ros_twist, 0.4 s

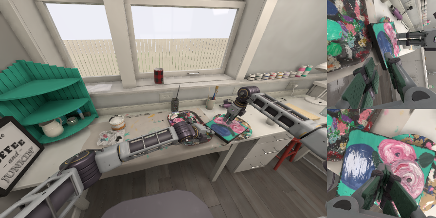R 590 -546 104, 16 7 -98, 34 -94 -1, 0. L 501 -351 118, 29 -81 -50, 16 -48 87, 25. Camera 113 -20 598, 81 -14 -57, -18 -98 0

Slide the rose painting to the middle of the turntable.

right_twist: {linear: {x: -0.075, y: 0.221, z: -0.007}, angular: {x: -0.16, y: -0.07, z: -0.03}}
right_gripper: {position: 0.000}
left_twist: {linear: {x: -0.065, y: 0.128, z: 0.077}, angular: {x: 0.00, y: 0.00, z: 0.00}}
left_gripper: {position: 0.025}
